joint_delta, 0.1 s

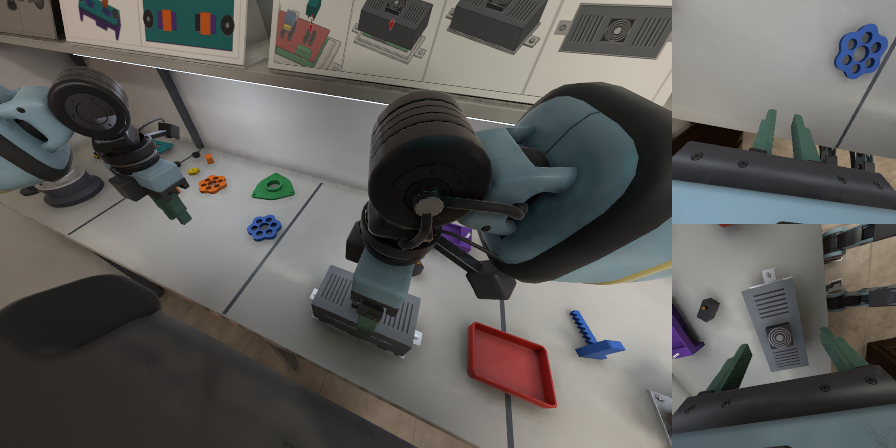R joints 127 8 -79 113 -83 99 16, 363 30 132, 0 0 -100, -100 1 0, 92. L joints 129 90 -86 124 95 -98 33, 379 440 104, 0 1 -100, -2 -100 -1, 22. Torso joints 308. Base. Head 23 49. Camera 217 31 426, 61 26 -75, 39 -92 0

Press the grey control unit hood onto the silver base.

R549561506558562491506500 L501500501500501498500500 T499 B500500500
